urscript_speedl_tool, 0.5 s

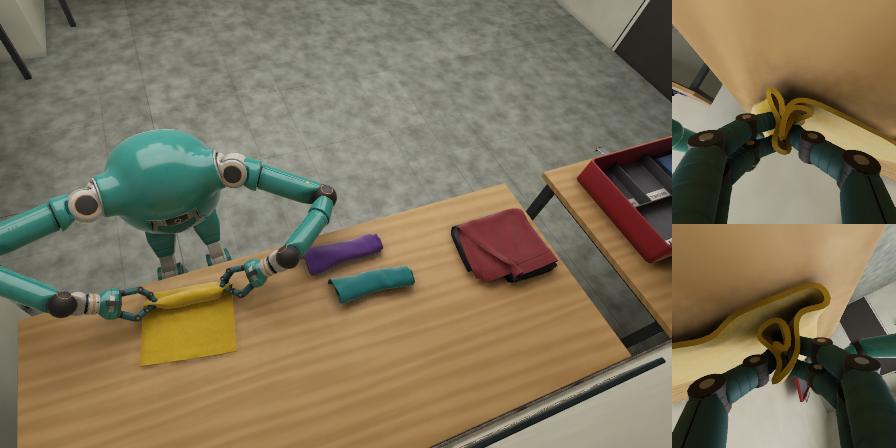R -468 1287 525, 82 51 26, -7 -35 93, 4, tips 0 -10 143, 12 12 145, -12 10 145. L -247 1288 590, -83 51 -22, 44 35 -83, 3, tips 0 9 143, 12 -12 145, -12 -9 145. Base. Camera 2130, 7 83 55, 100 -8 0

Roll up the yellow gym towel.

speedl(in_tool([-0.008, 0.005, -0.006, -0.08, -0.07, 0.67]), a=5) # right
rq_move(255) # right
set_thumb([0.000, 0.000, 0.000]) # right
set_index([0.000, 0.000, 0.000]) # right
set_middle([0.000, 0.000, 0.000]) # right
speedl(in_tool([-0.009, -0.003, -0.005, 0.08, -0.06, -0.68]), a=5) # left
rq_move(255) # left
set_thumb([0.000, 0.000, 0.000]) # left
set_index([0.000, 0.000, 0.000]) # left
set_middle([0.000, 0.000, 0.000]) # left
set_base([0.000, 0.000, 0.000])
